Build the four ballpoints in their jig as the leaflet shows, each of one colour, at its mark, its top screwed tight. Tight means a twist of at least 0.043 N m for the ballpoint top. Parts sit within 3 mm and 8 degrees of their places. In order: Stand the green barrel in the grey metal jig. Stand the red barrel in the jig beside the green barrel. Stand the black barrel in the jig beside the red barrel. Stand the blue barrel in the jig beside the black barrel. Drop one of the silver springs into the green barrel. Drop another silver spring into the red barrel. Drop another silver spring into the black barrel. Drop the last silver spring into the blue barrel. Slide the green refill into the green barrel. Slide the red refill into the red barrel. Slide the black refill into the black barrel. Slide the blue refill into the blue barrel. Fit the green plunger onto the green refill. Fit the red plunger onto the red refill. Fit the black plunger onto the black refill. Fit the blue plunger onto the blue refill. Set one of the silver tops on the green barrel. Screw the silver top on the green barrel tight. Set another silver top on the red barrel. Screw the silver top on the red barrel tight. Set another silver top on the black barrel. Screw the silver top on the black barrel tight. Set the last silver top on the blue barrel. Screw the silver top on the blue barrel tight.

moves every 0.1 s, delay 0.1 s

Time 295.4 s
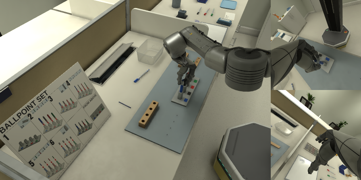C543 R620607600500600500411500546104t509490633i525612635m507613635r489613631e718590618 L558678463487599489421483441021t515468635i526431635m507431636r489455569e580598385

L500498500502440500500r500501502
L501498500502443501500
L502500500502447501500
Re498501500 L502500501501448501500e512517480
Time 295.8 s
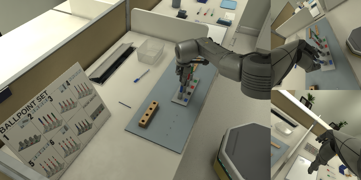C543 R620607600500600500411500546104t509490633i525612635m507613635r489613631e718590618 L558678463497599483481483403021t515468635i526431635m507431636r489457571e585593372

L501499501501446501500e511533483
L500499500501444501500
L500499500501441501500
L500499500501440502500
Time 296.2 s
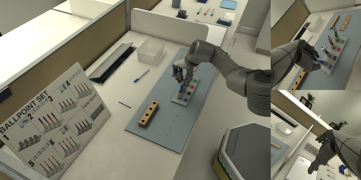C543 R620607600500600500411500546104t509490633i525612635m507613635r489613631e718590618 L558678463511599487561483423021t515468635i526431635m507431636r489457571e590602366

L500500500500440502500
L500499500500448501500t501496500i500503500m500504500
L500499500500470501500t501494500i500505500m500506500
L501499500499489501500t501494500i500505500m500506500
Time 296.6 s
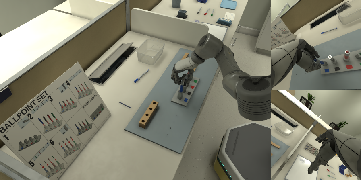C543 R620607600500600500411500546104t509490633i525612635m507613635r489613631e718590618 L558677464516599499598484487017t516466635i526433636m507433636r489457571e588613371

Lt501495500i500506500m500506500
L501499499t501495500i500506500m500506500
Lt500499500i500506500m500501499
Lt500498499i500502499m500503498
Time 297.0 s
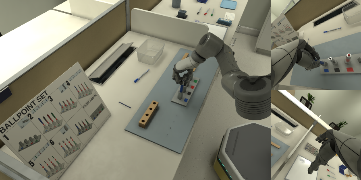C543 R620607600500600500411500546104t509490633i525612635m507613635r489613631e718590618 L558677464515599499598485491006t516461635i526439636m507439637r489457571e587614373

Lt501493498i499502499m499505498r500500499
Lt501490497i499502499r500500497
L501499500500508500500t501492498i499501499m500504499
L502500500500530500500i499503499m500504498r500500497
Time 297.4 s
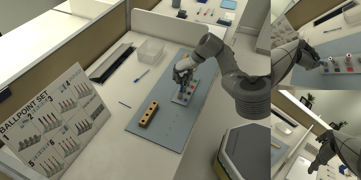C543 R620607600500600500411500546104t509490633i525612635m507613635r489613631e718590618 L558678464515599498598485490005t517461635i526440636m506439636r489456569e587614373

L502500500500550500500t501492498m500505498r500500497
L502500499501559500500t501491497i499504499r500500497e507474482
L502500499501560499500t501490497m500506498r500500497
L502499499501558499500t501489496i499505498m500506497r500499497
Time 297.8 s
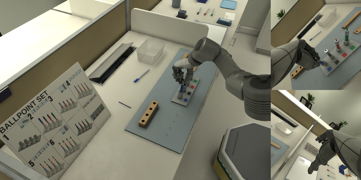C543 R620607600500600500411500546104t509490633i525612635m507613635r489613631e718590618 L558678464511599488570484430005t517460635i525440636m507439636r489456565e589608367

L502500500501555499500t501489497r500499497
L502500499501554499500t500490497
L502499499501555499500t500490497r500499498
L502499499500557499500t500489497
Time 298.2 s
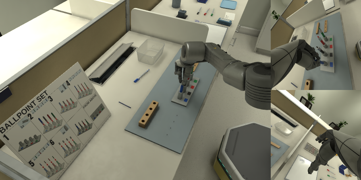C543 R620607600500600500411500546104t509490633i525612635m507613635r489613631e718590618 L558678464499599484500484401004t517460635i526441635m507439636r489455562e588598368

L503499499500559499500t500489497r500499499
L503499499500560499500t500489497r500499499
L502500499499561499500t500490496
L502500499499561499500t500490496m500507497e484508542
